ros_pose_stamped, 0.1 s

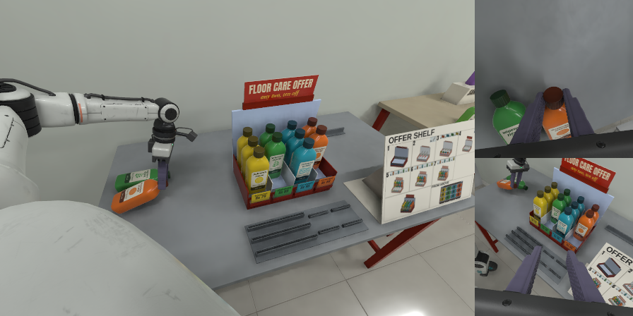R 573 -175 415, 7 74 -67, 99 -10 0, 44. L 331 514 90, -32 3 -95, -68 -71 21, 32. Base. Head 36 42. Camera 138 50 593, 60 44 -67, 59 -81 0
right_pose: {position: {x: 0.5729, y: -0.1753, z: 0.4149}, orientation: {x: -0.679, y: -0.612, z: -0.300, w: 0.273}}
right_gripper: {position: 0.0444}
left_pose: {position: {x: 0.3311, y: 0.5143, z: 0.0899}, orientation: {x: 0.911, y: -0.380, z: -0.154, w: 0.049}}
left_gripper: {position: 0.0324}
base: {forward: 0.0000, left: 0.0000, turn_left: 0.000}
head: {pan: 0.629, tilt: 0.733}

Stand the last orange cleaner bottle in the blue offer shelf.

right_pose: {position: {x: 0.5729, y: -0.1754, z: 0.4149}, orientation: {x: -0.679, y: -0.612, z: -0.300, w: 0.272}}
left_pose: {position: {x: 0.3328, y: 0.5003, z: 0.1131}, orientation: {x: 0.914, y: -0.388, z: -0.096, w: 0.069}}
left_gripper: {position: 0.0224}
base: {forward: 0.0002, left: 0.0000, turn_left: 0.000}
head: {pan: 0.627, tilt: 0.733}
